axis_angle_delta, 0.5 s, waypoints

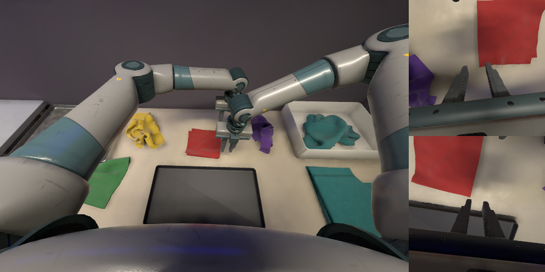R 459 -89 97, 1 6 -100, 0 -100 -6, 26. L 604 -89 96, 0 5 -100, -2 100 5, 40. Base. Camera 128 2 681, 56 2 -83, 3 -100 0

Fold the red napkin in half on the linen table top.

right position: 0.0 0.0 2.8; rotation: -1.00 0.07 0.00 3.3; gripper: 4.4
left position: 0.6 8.6 1.2; rotation: -0.16 0.00 0.99 18.2; gripper: 5.9
base: 0.0 0.0 0.0
